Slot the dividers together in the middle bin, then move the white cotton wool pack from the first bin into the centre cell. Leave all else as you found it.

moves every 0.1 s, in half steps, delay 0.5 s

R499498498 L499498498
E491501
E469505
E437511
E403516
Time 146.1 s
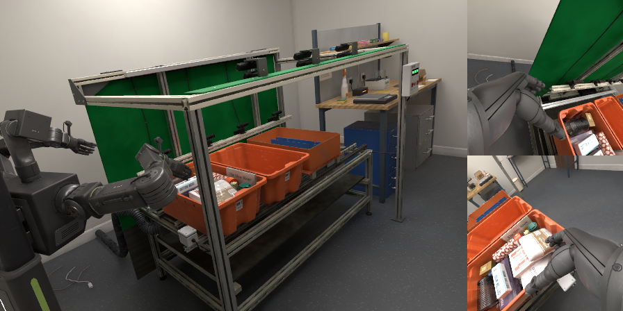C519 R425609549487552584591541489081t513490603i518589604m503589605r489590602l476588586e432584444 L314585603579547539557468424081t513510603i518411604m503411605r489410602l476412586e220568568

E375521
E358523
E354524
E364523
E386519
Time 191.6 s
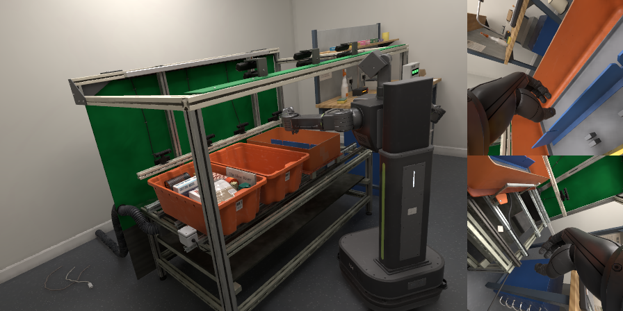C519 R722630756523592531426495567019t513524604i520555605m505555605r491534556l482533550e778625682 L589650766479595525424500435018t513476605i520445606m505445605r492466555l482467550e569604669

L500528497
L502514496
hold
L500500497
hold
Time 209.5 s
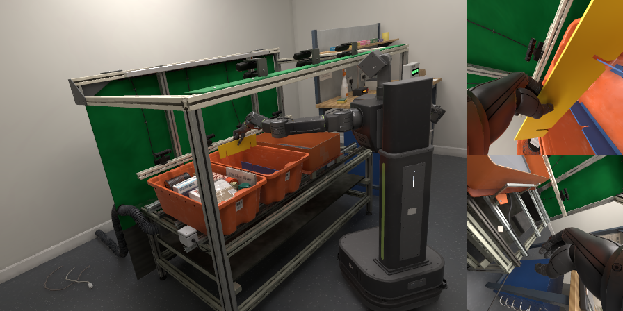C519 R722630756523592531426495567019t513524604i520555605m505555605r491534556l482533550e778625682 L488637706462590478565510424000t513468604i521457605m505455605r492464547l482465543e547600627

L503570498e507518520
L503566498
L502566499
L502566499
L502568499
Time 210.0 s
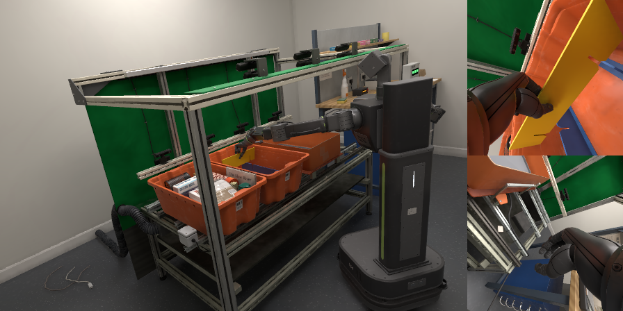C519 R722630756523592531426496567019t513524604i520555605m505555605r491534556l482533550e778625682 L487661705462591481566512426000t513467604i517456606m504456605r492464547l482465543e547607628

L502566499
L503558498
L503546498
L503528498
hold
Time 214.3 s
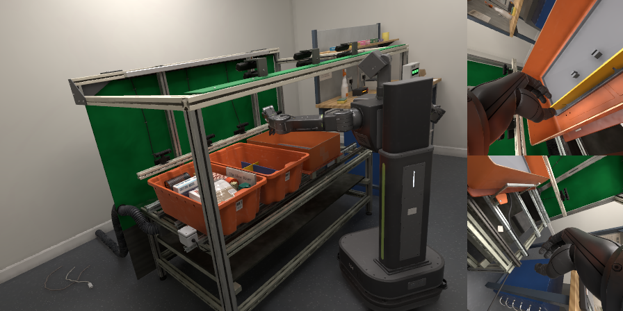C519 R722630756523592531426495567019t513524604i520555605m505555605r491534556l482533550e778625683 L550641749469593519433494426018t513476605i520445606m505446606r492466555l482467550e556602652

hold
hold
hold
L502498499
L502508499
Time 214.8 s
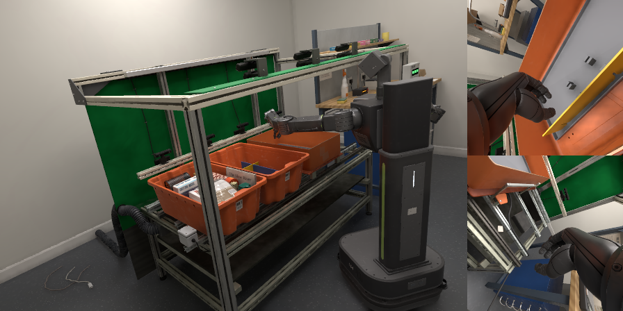C519 R722630756523592531426495567019t513524604i520555605m505555605r491534556l482533550e778625682 L555648754473594522423493436018t513476605i520445606m505446606r492466555l482467550e560605658

L500524497
L499548496e504516502
L500572493
L500582493
L501578494
L500568497
L500560497
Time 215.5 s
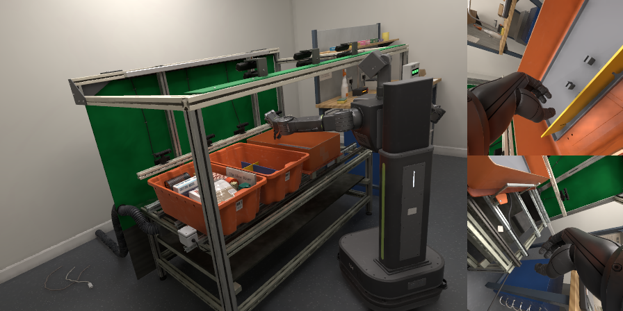C519 R722630756523592531426495567019t513524604i520555605m505555605r491534556l482533550e778625682 L555650754473594522423493436018t513476605i520445606m505446606r492466555l482467550e561606659

L500554497
L500544497
L500530497
hold
hold
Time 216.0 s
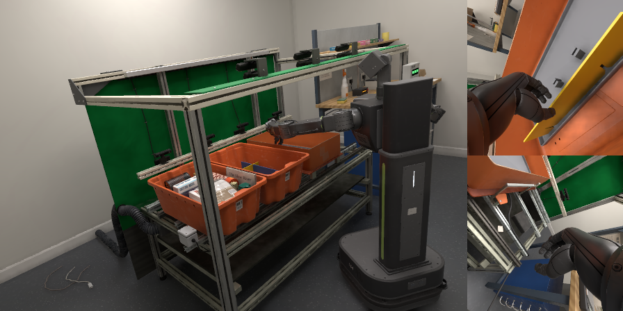C519 R722630756523592531426495567019t513524604i520555605m505555605r491534556l482533550e778625682 L555666753473594522423493436018t513476605i520445606m505446606r492466555l482467550e562613659

hold
L502498499
hold
hold
Lt500495500i500507500m500506500
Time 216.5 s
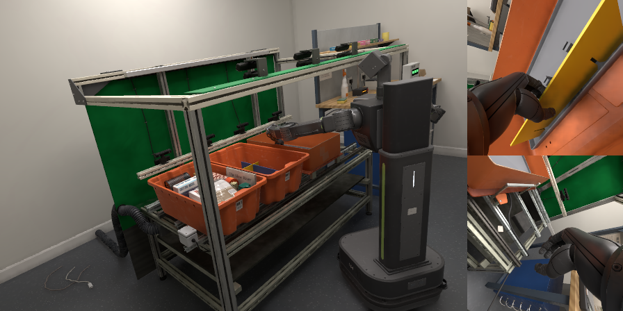C519 R722630756523592531426495567019t513524604i520555605m505555605r491534556l482533550e778625682 L555673753473594522423493436018t513476605i520445606m505446606r492466555l482467550e563616660

hold
Lt500495500i500507500m500506500
Lt500495500i500507500m500506500
Lt500495500i500507500m500506500
Lt500495500m500506499
Lt500496499i499505499m500502499
Lt501489495i498507497m500504497r500500498l500500499
L500492497t502482492i497510496m500506496l500500498
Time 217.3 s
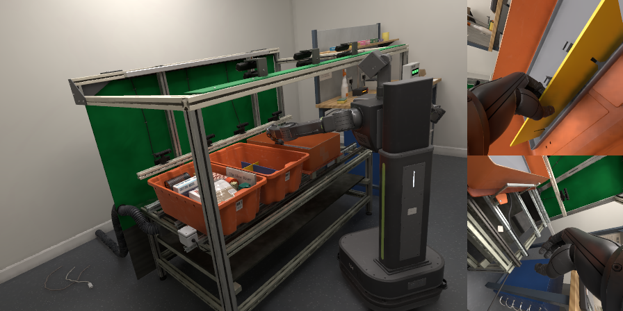C519 R722630756523592531426495567019t513524604i520555605m505555605r491534556l482533550e778625682 L555673753473594522423493436008t513471605i520451606m505451606r492466555l482467550e563616660

L500478497t502480491m500507495r500500497l501500498
L500454497502500499500m499506496l501500498
L502430496t502481493m499506497r500500498l501500498
L500404497503500498500r500500498l500500498e484456492
L500382497502500496500
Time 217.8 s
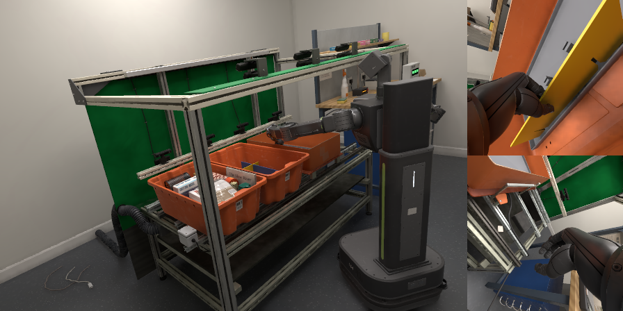C519 R722630756523592531426495567019t513524604i520555605m505555605r491534556l482533550e778625682 L555673753473594522423493436000t513469605i520457606m505456605r492466555l482467549e563616660

L501366494505500494500t503481492r500500498l500500498
L498358491505498494500i498505498r499500498
L494368475505490494500
L484388449506478495500t505481492m499508496r500499498l500499498
L478422424505464496500
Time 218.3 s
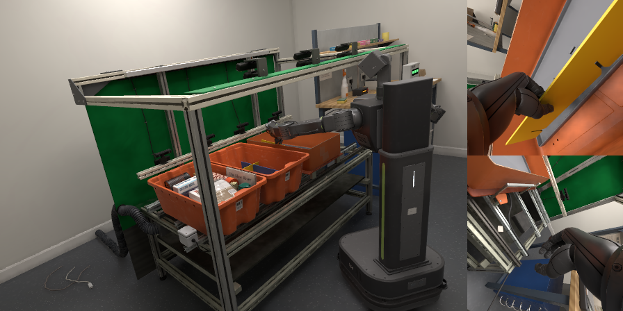C519 R722630756523592531426495567019t513524604i520555605m505555605r491534556l482533550e778625682 L555664753473594523423494436000t512469605i520458605m505457605r492466552l483467547e561612658

L473454408506456498500e446478391
L473480400503452498500e454484385
L473494398503452498500r499499499l500499500e463488388
L473500398503452498500
L470502397504450499500
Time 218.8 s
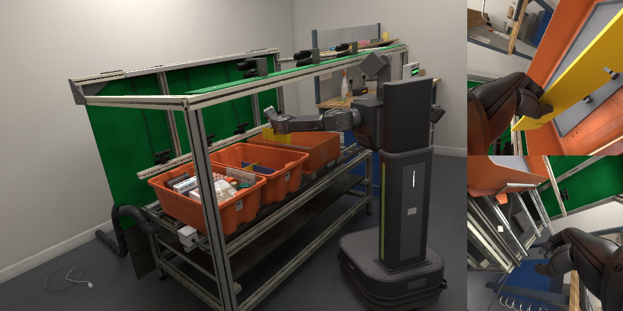C519 R722630756523592531426496567019t513524604i520555605m505555605r491534556l482533550e778625682 L554638751476594525426499433000t511469604i520459605m505456605r492466549l482467544e556602653

L470502397503450500500
L470502397502450499500
L470502397502450499500
L469502398502450499500
L469502398503450500500
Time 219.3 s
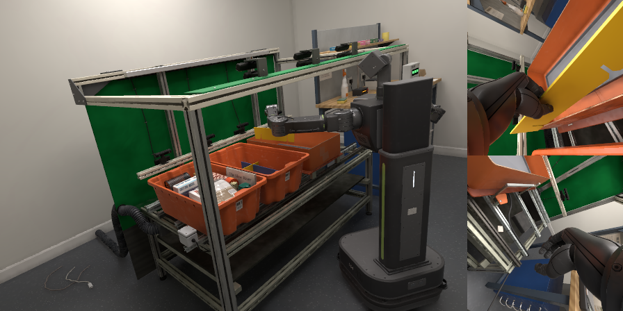C519 R722630756523592531426495567019t513524604i520555605m505555605r491534556l482533550e778625682 L549633732469593519451502413000t512469604i520458605m505456605r491465547l482465543e547599630

L470502400503450500500
L470502400503450500500
L469502398502450499500
L469502398500450500500e515500426
L469502398500450500500
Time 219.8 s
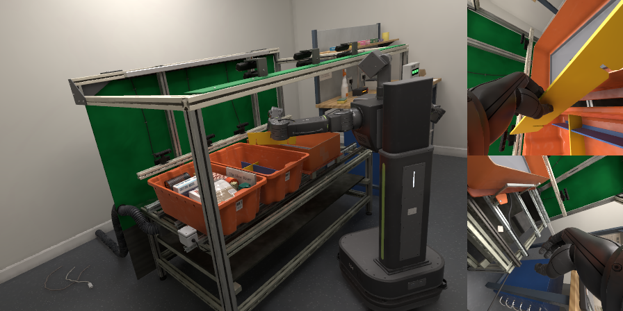C519 R722630756523592531426496567019t513524604i520555605m505555605r491534556l482533550e778625682 L542633711465593510483504402000t512468604i520458605m505456605r491465547l482465543e545598610

L469502398501450502500
L469502398503450500500
L469500398503450500500
L469500398503450500500
L470500407500454500500
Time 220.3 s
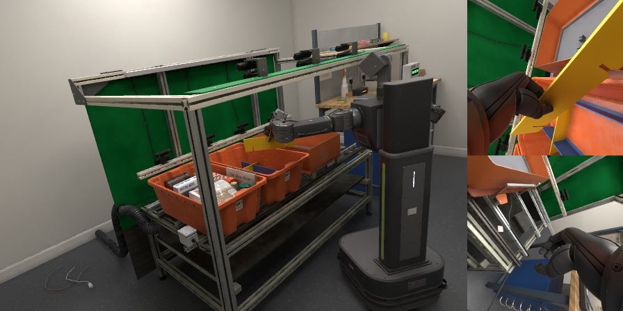C519 R722630756523592531426496567019t513524604i520555605m505555605r491534556l482533550e778625683 L536634689463593499520507402000t512468604i520458605m505456605r491465547l482465543e548597591

L476500421500460500500e523478458
L482500443500472500500
L490500467
hold
hold
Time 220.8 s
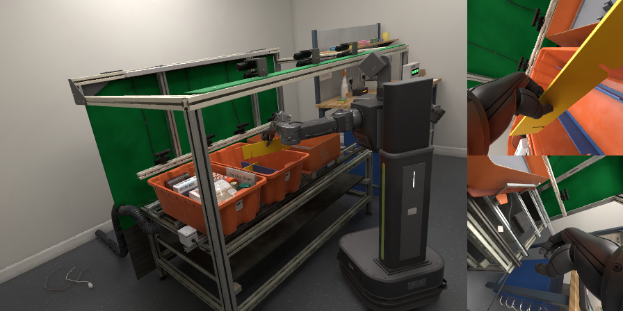C519 R722630756523592531426496567019t513524604i520555605m505555605r491534556l482533550e778625683 L530634671465593490548509413000t512468604i520458606m505456605r491465547l482465543e553596580

hold
hold
Lt505481492r500499500
hold
hold
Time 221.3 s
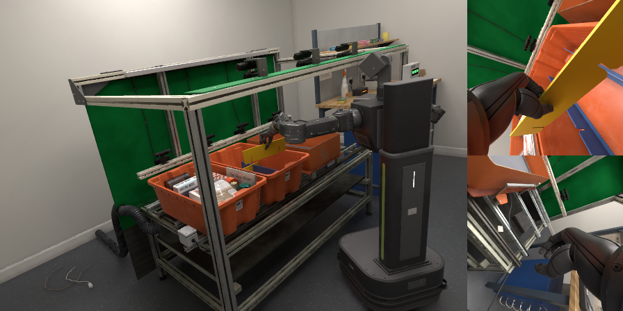C519 R722630756523592531426496567019t513524604i520555605m505555605r491534556l482533550e778625683 L527635661467593484563509423000t512468604i520458606m505456605r491465547l482465543e556593574

L500498497
hold
hold
L502520499499494498500e494492509
L503546500499488496500e490486520
L504584502498484494500e484486535
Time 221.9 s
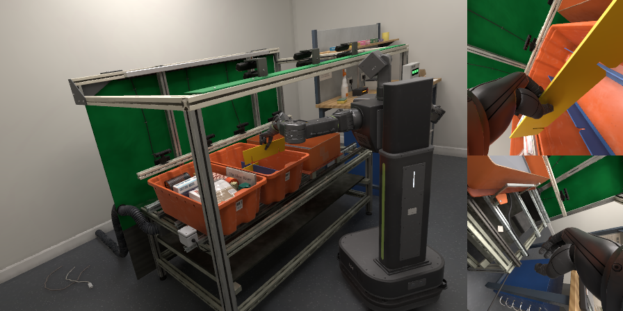C519 R722630756523592531426496567019t513524604i520555605m505555605r491534556l482533550e778625683 L527635660467593484564509423000t512468604i520458606m505456605r491464547l482465543e556593574

L504614502498482494500e478498541
L504628502
L503626500
L503608498
L502586496
L503572498
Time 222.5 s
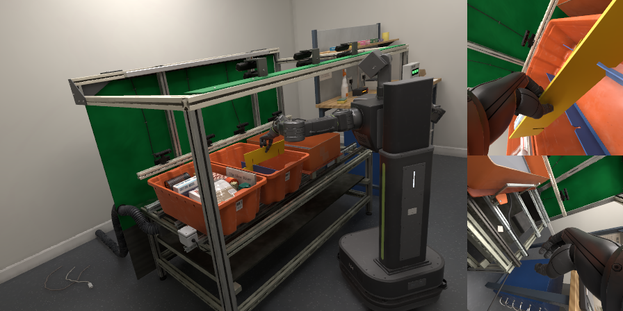C519 R722630756523592531426495567019t513524604i520555605m505555605r491534556l482533550e778625683 L527641660470593481567507426000t513468604i520457606m505456605r491464547l482465543e555592576

L502566499
L502566499
L502568499
L502568499
L500566497
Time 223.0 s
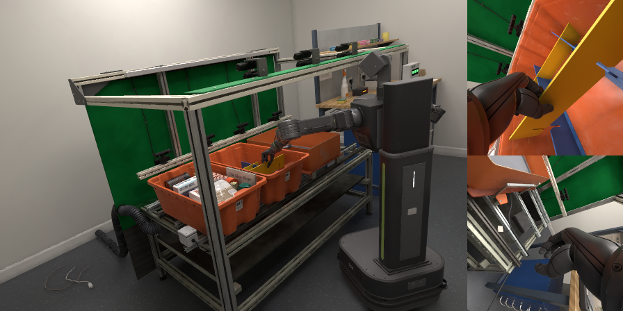C519 R722630756523592531426496567019t513524604i520555605m505555605r491534556l482533550e778625682 L527664661472594479572506430000t513468604i520457606m505456605r491464547l482465543e551593584

L503558498i499506498
L503546498
L502528499
hold
L502504499
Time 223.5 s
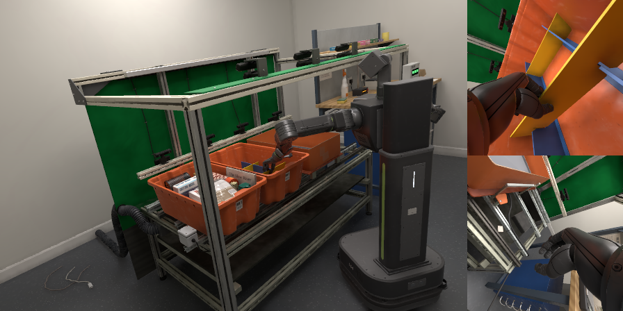C519 R722630756523592531426495567019t513524604i520555605m505555605r491534556l482533550e778625682 L527678661472594479572505430000t513468604i520458606m505456605r491464547l482465543e549596590

hold
hold
Lt503485495i498504499m500506497
L500498497t501495499i499501500m500502499
L500486497t500501500i500499500m500499500
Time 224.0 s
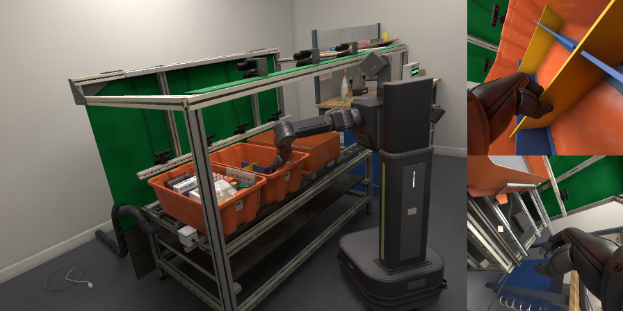C519 R722630756523592531426495567019t513524604i520555605m505555605r491534556l482533550e778625682 L527686661472594479571506430000t513468604i521457606m505456605r491464547l482465543e547598595

L500468497t500501500
L498440497500498500500t500502499i500499500m500498499
L496412498t500502499i500498500e514480455
L487386500498496501500t500505500i500493500m500494500r500501501l500500501e517482450
L480370503497494500500t500510500i500486499m500489500r500500503l500501503
L472362503496494501500t500515501i499485500m500485501r500502505
L467360502496492501500t500517500i499482499m500483500r500501503l501502504
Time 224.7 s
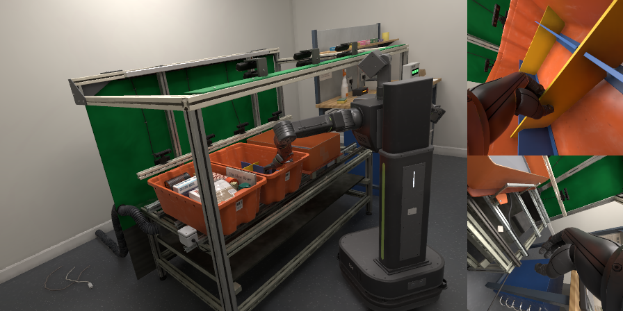C519 R722630756523592531426496567019t513524604i520555605m505555605r491534556l482533550e778625682 L527684661472594479571506430003t512470605i521456606m505454606r491464547l482465543e548598594

L456364495496492501500t500518500i499482500m500483500
L442372483496492501500t500517500i500483500m500484500r500500502l501501503
L423390468496492501500t500510500m500489500
L407410452496492501500
L393436438496490501500r500500502l500500501
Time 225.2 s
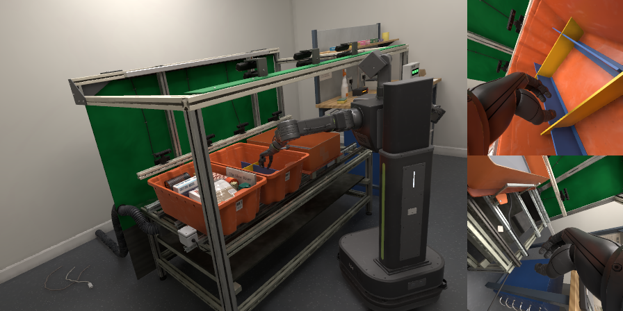C519 R722630756523592531426496567019t513524604i520555605m505555605r491534556l482533550e778625683 L523661661473593477574505433029t512482605i520441606m505440605r491465551l482466546e551594585

L386458428496490501500
L383474420496492501500
L380482417497492502500r500501501
L380486417497492502500
L379488416497492502500
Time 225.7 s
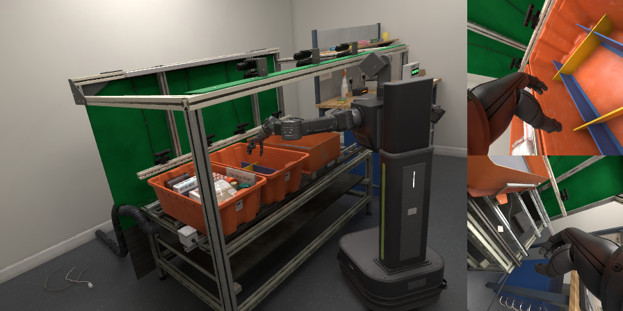C519 R722630756523592531426495567019t513524604i520555605m505555605r491534556l482533550e778625683 L510639656474593473577503437066t512500605i520422606m505422605r491466554l482467549e553591579

L380490417495492504500
L380490417495492504500
L380490417495492504500
L383490418497492502500
L399492428497494502500
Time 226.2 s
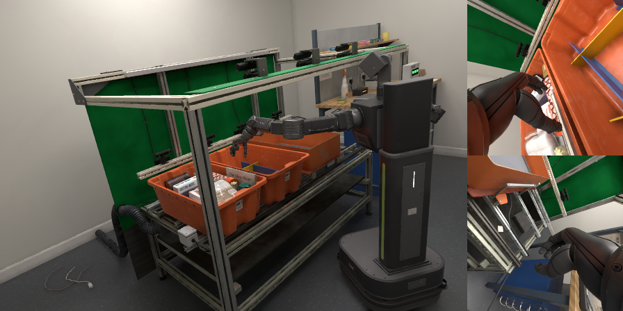C519 R722630756523592531426495567019t513524604i520555605m505555605r491534556l482533550e778625683 L486634641477592469581501441066t512501605i520422606m505421605r492466556l482467550e555590576

L420494443
L451496464498498504500
L476496481498498504500
hold
hold
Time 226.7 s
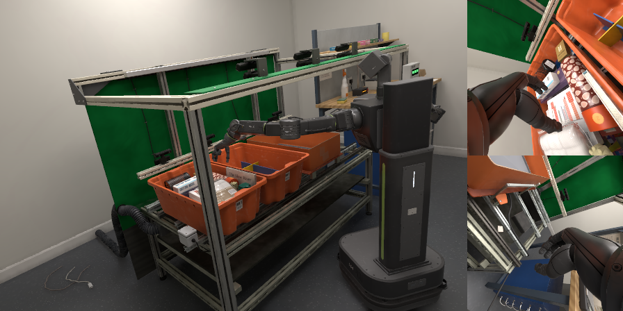C519 R722630756523592531426495567019t513524604i520555605m505555605r491534556l482533550e778625683 L463632624478591465584499446066t512501605i520422606m505421605r492467556l482467550e552591582

hold
hold
B498502498
B493509494
B486519488
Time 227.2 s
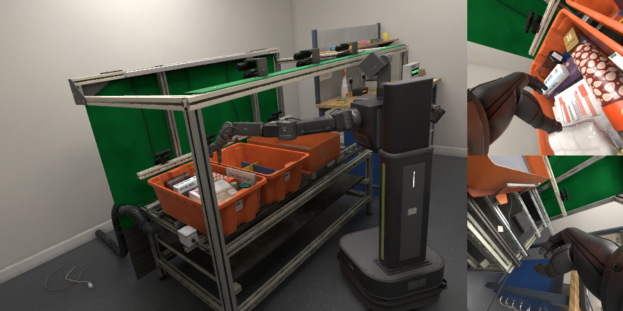C519 R722630756523592531426495567019t513524604i520555605m505555605r491534556l482533550e778625683 L454632619478591464585500447066t512501605i520422606m505421605r492467556l482467550e550593588

B479529481
B472538475
B467545471
B464550467
B462554465
B461555464
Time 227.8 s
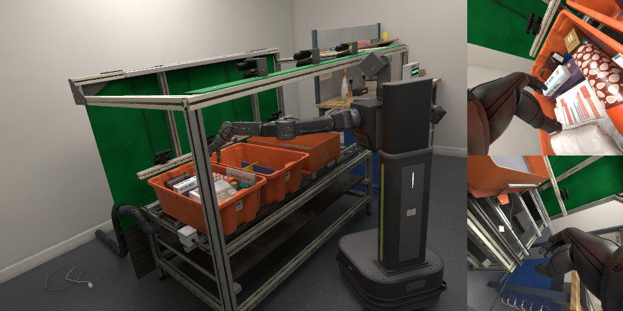C519 R722630750523592531428495569019t513524604i520555605m505555605r491534556l482533550e774625673 L451631620476590464583500445066t512501605i520422606m505421605r492467556l482467550e543593585

B462553465
B464549468
B468544471
B473537476
B479529481
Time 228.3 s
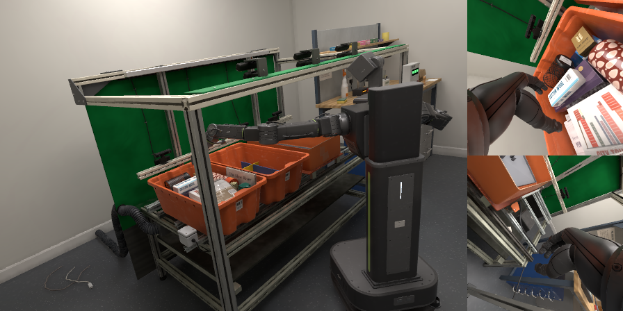C519 R716630722527592528436495577019t513524604i520555605m505555605r491534556l482533550e758625638 L431632623473590467577500436066t512501605i520422606m505421605r492467556l482467550e519593579

B486519488
B494509494
hold
hold
hold
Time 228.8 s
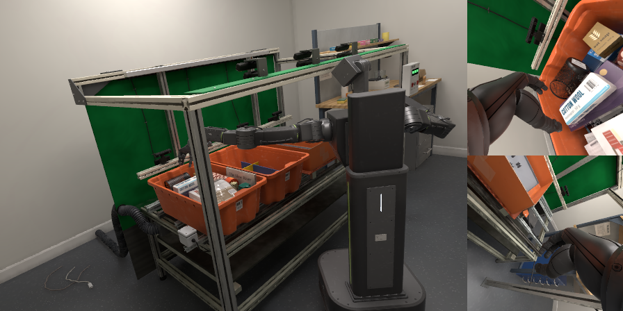C519 R708629698530592525444495583019t513524604i520555605m505555605r491534556l482533550e745625614 L415632628470591470570500428066t512501605i520422606m505421605r492467556l482467550e501593576

hold
hold
hold
hold
hold
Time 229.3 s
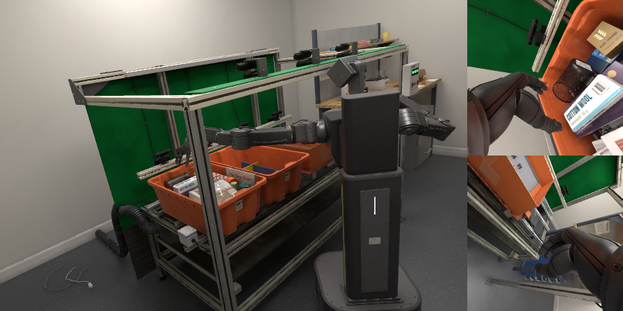C519 R706630694530592524446496584019t513524604i520555605m505555605r491534556l482533550e741625608 L412631630469590471568500427066t512501605i520422606m505421605r492467556l482467550e496593576

hold
L502518497
L507540495
L509572495
L511592493
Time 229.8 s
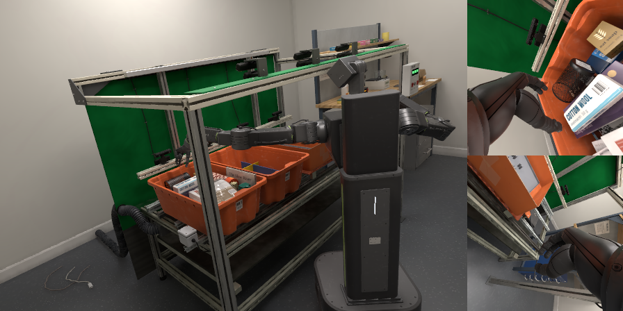C519 R706630694530592524446496584019t513524604i520555605m505555605r491534556l482533550e741625609 L412632630469590471568500427066t512501605i520422606m505421605r492467556l482467550e496593576

L511600493
L509596492
L507584495
L504572495
L502556497
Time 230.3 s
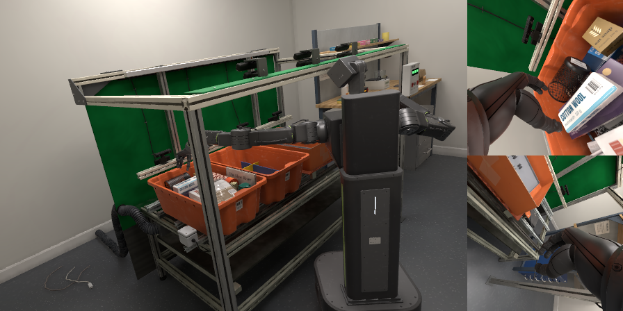C519 R706630694530592524446496584019t513524604i520555605m505555605r491534556l482533550e741625609 L412641630469590471568500427066t512501605i520422606m505421605r492467556l482467550e496593575

L501542498
L501524498
hold
hold
hold
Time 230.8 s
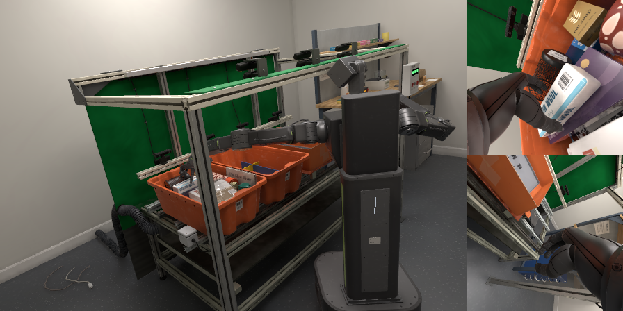C519 R706630694530592524446496584019t513524604i520555605m505555605r491534556l482533550e741625609 L413657629469590471568500427066t512501605i520422606m505421605r492467556l482467550e496595577

hold
Lt501496500i500504500m500505500
hold
Lt500496500m500505500
Lt500496500i500504500m500505500
Lt500496500m500505500
Lt500496500i500504500m500505500
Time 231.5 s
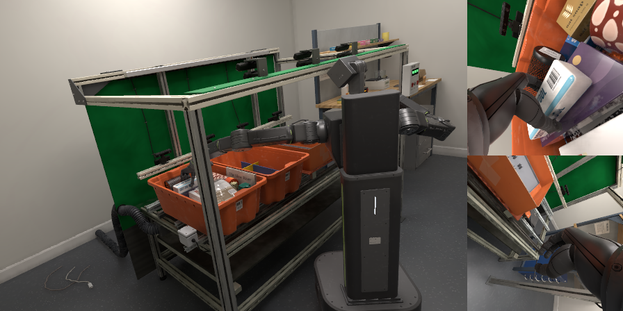C519 R706630694530592524446496584019t513524604i520555605m505555605r491534556l482533550e741625609 L413661629469590471568500427066t512501605i520422606m505421605r492467556l482467550e496596579

Lt500496500i500504500m500502500
Lt500501500i500504500m501500500
L501490498t500499500i500500499m500501500
L501476498t500493500i500502500m500504499r500500499l500500499
L503448500t501485499i499504500m500507499r500500497l500500498
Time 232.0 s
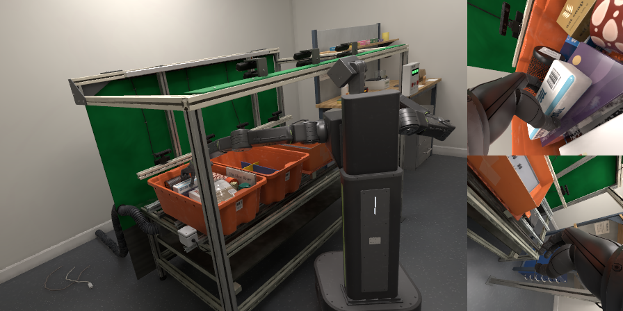C519 R706630694530592524446496584019t513524604i520555605m505555605r491534556l482533550e741625609 L413661629469590471568500427053t513494605i520429606m505430605r492467556l482467550e496596579

L503418500t501483499i499507500m500508499l501500498
L509392502500502500500l501499498
L518374504500504500500t500484498i500508499m500510498r500500498l501499498
L542384518501508498500r500500498
L574410533500514500500r500500498l500500498e509484453
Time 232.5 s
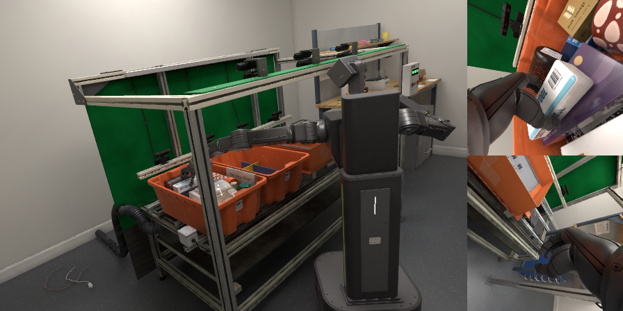C519 R706630694530592524446496584019t513524604i520555605m505555605r491534556l482533550e741625609 L413660629469590471568500427051t513494605i520430605m505430605r492467555l482467550e496596578

L603444548500520500500e509482456
L621472557500522500500m499509498r500500498l500500498e508488461
L630488561500524500500
L636496564501524498500
L636502564501526498500r500499498l500499499
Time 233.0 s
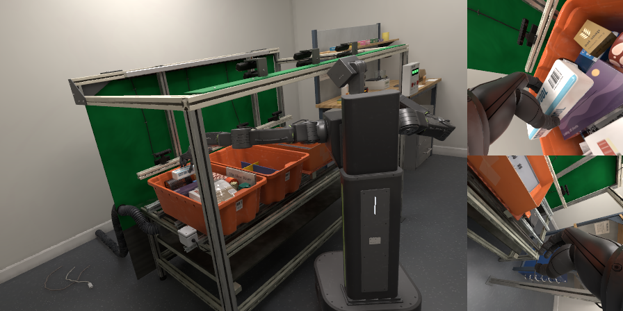C519 R706630694530592524446496584019t513524604i520555605m505555605r491534556l482533550e741625609 L417639631469591472566500425049t513493604i520431605m506431605r492467552l483467546e496592572

L636504564501526498500
L636504564500526497500
L636504564500526497500
L636504564500526497500
L636504564501526498500e492516532
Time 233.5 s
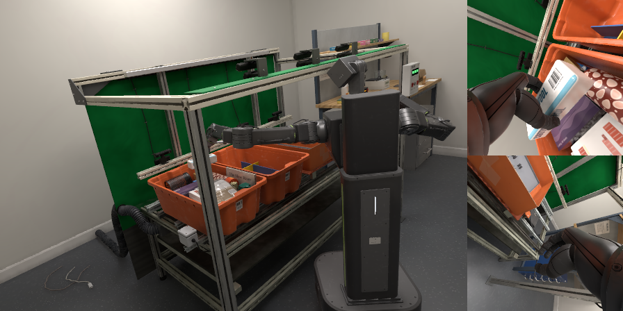C519 R706630694530592524446496584019t513524604i520555605m505555605r491534556l482533550e741625609 L442634644463590478553500415049t513493604i520431605m505431605r492466549l482466544e498589565

L636504564501524498500
L635504565501526498500
L632512565498526499500
L626524569498526499500
L618540570500526500500
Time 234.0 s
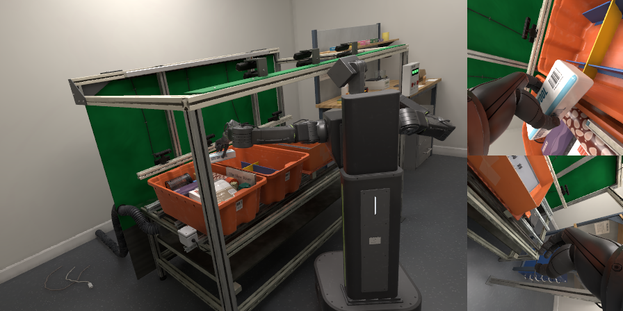C519 R706630694530592524446496584019t513524604i520555605m505555605r491534556l482533550e741625609 L466635656460590483539500408049t513493604i520431605m505431605r492466548l482466544e498588566

L608558573501526498500
L593564566501524498500
L574560555501520498500
L552546538501514498500
L530526521
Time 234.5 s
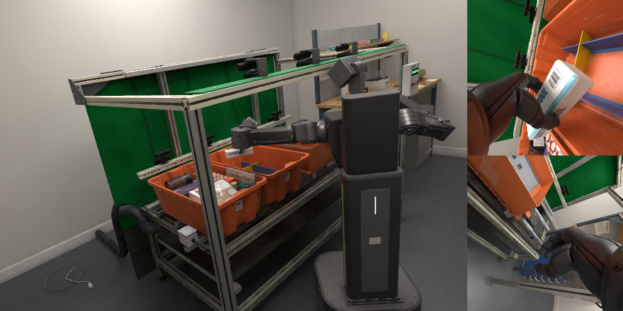C519 R706630694530592524446496584019t513524604i520555605m505555605r491534556l482533550e741625609 L491637670458590490522500403049t513493604i520431605m505431605r492466548l482466544e496592577

L514512508500504500500
hold
hold
hold
L500518497501500498500
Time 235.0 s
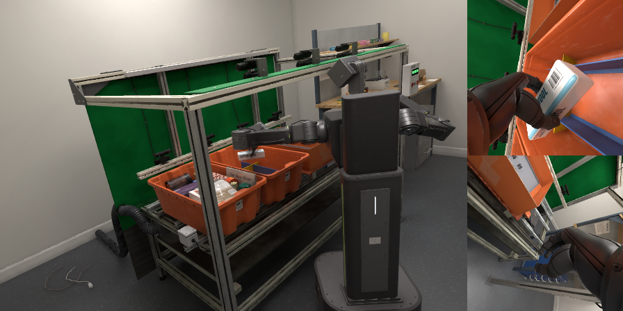C519 R706630694530592524446496584019t513524604i520555605m505555605r491534556l482533550e741625609 L507649682458591496509500400049t513493604i520431605m505431605r492466548l482466544e496598591

L500542497502500497500
L497580498502500494500
L497606498503500492500
L497626498
L500634497
L501636496
